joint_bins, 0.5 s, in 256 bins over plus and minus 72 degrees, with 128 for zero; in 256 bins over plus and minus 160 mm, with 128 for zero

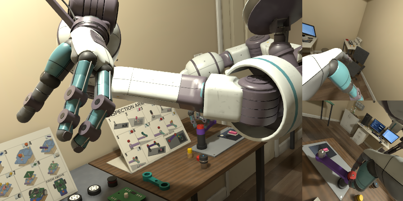R joints 123 27 -109 90 -65 105 33, 657 -122 131, 0 -1 -100, -88 -47 0, 15, tips 18 33 153, 24 81 155, 9 55 79. L joints 126 34 51 119 -97 -62 40, -47 818 583, -8 71 -70, 99 10 0, 119, tips 21 14 152, 30 -130 154, 6 -130 154. Torso joints 437. Base. Camera -490 946 720, 79 -55 -27, -59 -80 -10

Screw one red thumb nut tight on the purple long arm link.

128 128 127 126 133 126 136 0 131 129 128 128 129 128 128 128 127 128 128 128 128 128 128 128 255 128 128 128 128 128 128 128 128 128 128 128 128 128
